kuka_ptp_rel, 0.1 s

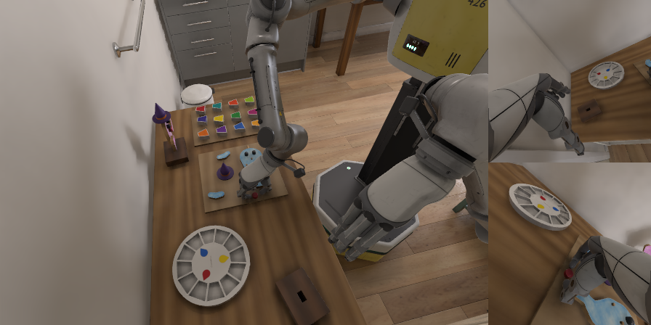R joints 88 27 -108 78 -126 58 -74, 675 -55 12, 0 0 -100, 96 -26 0, 16, tips 16 28 122, 17 73 124, 6 47 80, -11 43 71. L joints 42 31 -15 122 30 -115 40, 631 239 278, 0 0 -100, -100 0 0, 104, tips 9 10 133, 25 -112 135, 6 -113 135, -11 -113 131. Torso joints 749. Camera 886 307 689, -29 -57 -77, -85 52 -7

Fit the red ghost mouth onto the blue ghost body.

R: GRIP(9.3)
R: SET_thumb({thumb_x 0.5, thumb_y 2.0, thumb_z 0.0})
R: SET_index({index_x 0.8, index_y -2.5, index_z -0.3})
